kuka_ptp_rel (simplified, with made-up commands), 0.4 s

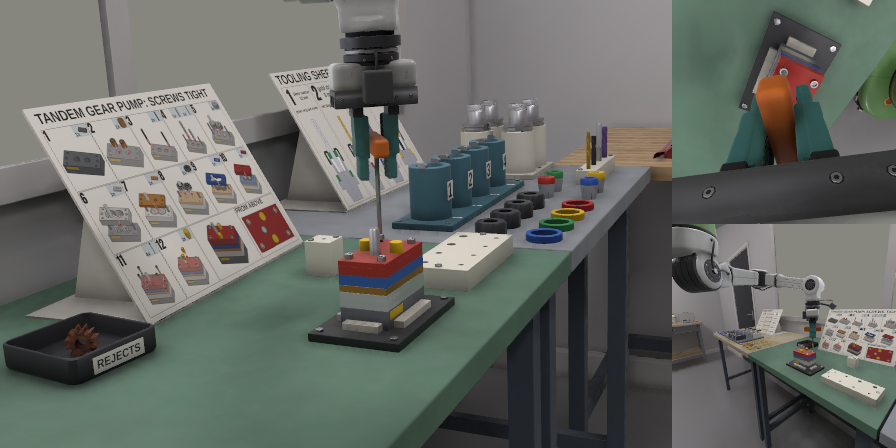R joints -12 97 102 106 -93 -77 166, 658 -277 1014, 0 0 -100, -98 -21 0, 21. Torso joints 477. Base. Camera 612 724 1169, 10 -97 -21, -99 -8 -6

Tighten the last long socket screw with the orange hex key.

PTP_REL {A1 -0.22, A2 1.30, A3 0.06, A4 0.24, A5 -1.31, A6 0.72, A7 -8.33}
GRIP(0.0)
